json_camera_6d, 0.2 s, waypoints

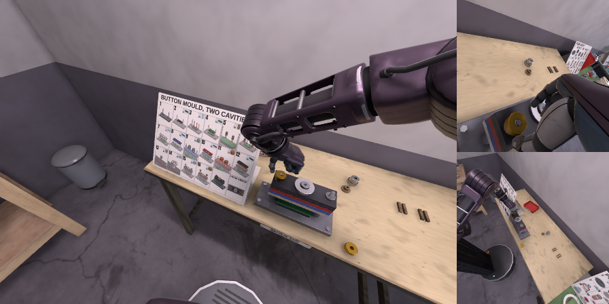R 157 48 480, 0 69 72, 99 -9 9, 30, tips 12 10 104, 12 68 105, 5 36 62, -9 34 55, -18 33 50. Base. Camera 559, 0 -69 -72
{"arm": {"position": [0.157, 0.048, 0.480], "rotation": [-0.123, -0.715, 0.688, 0.992, -0.089, 0.085], "gripper": 0.030, "thumb": [0.012, 0.010, 0.104], "index": [0.012, 0.068, 0.105], "middle": [0.005, 0.036, 0.062], "ring": [-0.009, 0.034, 0.055], "little": [-0.018, 0.033, 0.050]}, "base": [0.000, 0.000, 0.000]}

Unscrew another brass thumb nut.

{"arm": {"position": [0.157, 0.058, 0.489], "rotation": [-0.125, -0.715, 0.688, 0.992, -0.090, 0.087], "gripper": 0.029, "thumb": [0.012, 0.010, 0.104], "index": [0.012, 0.068, 0.105], "middle": [0.005, 0.036, 0.062], "ring": [-0.009, 0.034, 0.054], "little": [-0.018, 0.033, 0.050]}, "base": [0.000, 0.000, 0.000]}
